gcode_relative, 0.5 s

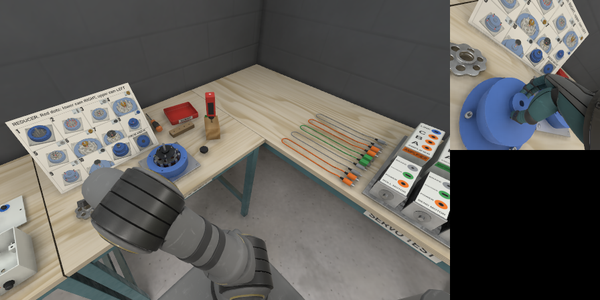R 520 111 68, 0 0 -100, 92 -40 0, 35, tips 13 15 105, 20 63 105, 6 64 105. Base. Camera 1 106 670, 52 -47 -71, -67 -75 0

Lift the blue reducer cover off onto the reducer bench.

G91 G1 X0.1 Y-0.3 Z-2.0 A0.0 B0.0 C0.0 S44.0
M100 (thumb) -0.9 -23.4 3.6
M100 (index) 1.3 14.2 1.8
M100 (middle) 0.3 14.1 2.5
